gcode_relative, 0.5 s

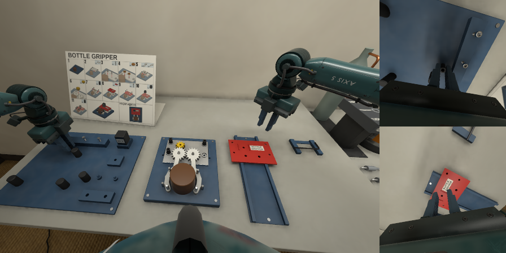R 502 -261 937, 0 0 -100, -82 -58 0, 22. L 472 447 858, 0 0 -100, 100 -7 0, 12. Base. Head 0 42. Camera 113 0 1279, 74 0 -67, 0 -100 0

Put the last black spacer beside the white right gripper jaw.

T2 G91 G1 X-3.5 Y-60.6 Z52.9 A0.0 B-0.2 C0.5 S0.0
